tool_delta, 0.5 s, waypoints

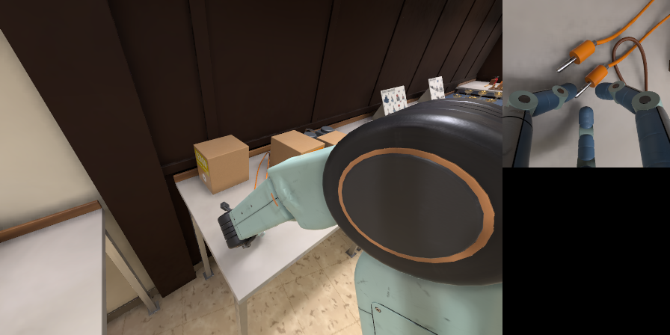R 1 530 438, 13 75 65, 92 -34 20, 25, tips 0 -21 146, 18 10 147, -18 10 147. Base. Camera 564, 0 55 83, 100 0 0

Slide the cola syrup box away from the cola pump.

R501499525501501500500t500500501i500500500m500500500
